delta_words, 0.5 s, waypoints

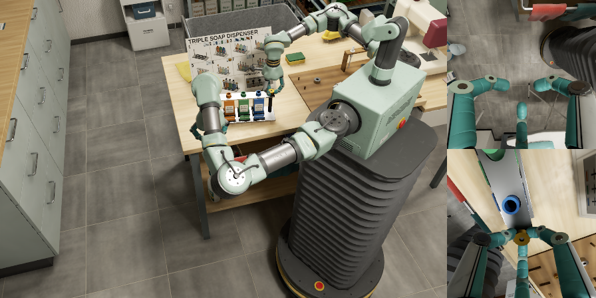R 170 1098 1348, 0 100 0, 67 0 74, 20, tips 0 -17 145, 17 8 146, -13 11 146. L -76 917 866, 0 100 0, 73 0 68, 44, tips 0 30 132, 26 -15 133, -26 -15 133. Base. Camera 1231, -3 74 67, 100 4 0

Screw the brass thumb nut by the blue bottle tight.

R right 1 up 1 cw 71 open 4t500530480i462480469m533476469 L right 0 close 1t500500500i500500500m500500500 B500500500
